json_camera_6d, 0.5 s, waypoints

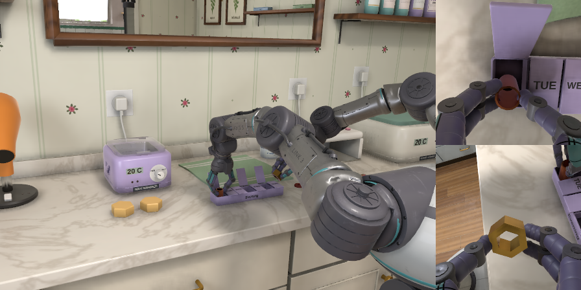R 150 69 988, -67 73 -14, -35 -15 93, 20, tips 0 -16 96, 8 16 96, -8 15 96. L 5 113 1040, -8 88 46, 92 -11 37, 11, tips 0 12 96, 8 -10 97, -8 -11 97. Camera 1224, 3 -96 -27
{"right": {"position": [0.150, 0.069, 0.988], "rotation": [-0.654, -0.671, -0.351, -0.346, -0.147, 0.926], "gripper": 0.020, "thumb": [0.000, -0.016, 0.096], "index": [0.008, 0.016, 0.096], "middle": [-0.008, 0.015, 0.096]}, "left": {"position": [0.005, 0.113, 1.040], "rotation": [-0.379, -0.452, 0.807, 0.922, -0.110, 0.371], "gripper": 0.011, "thumb": [0.000, 0.012, 0.096], "index": [0.008, -0.010, 0.097], "middle": [-0.008, -0.011, 0.097]}}

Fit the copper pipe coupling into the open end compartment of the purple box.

{"right": {"position": [0.150, 0.069, 0.988], "rotation": [-0.654, -0.671, -0.351, -0.346, -0.148, 0.926], "gripper": 0.005, "thumb": [0.000, -0.007, 0.093], "index": [0.008, 0.008, 0.094], "middle": [-0.008, 0.009, 0.095]}, "left": {"position": [0.006, 0.103, 1.038], "rotation": [-0.379, -0.453, 0.807, 0.922, -0.110, 0.371], "gripper": 0.000, "thumb": [0.000, -0.001, 0.090], "index": [0.008, 0.000, 0.093], "middle": [-0.008, 0.000, 0.093]}}
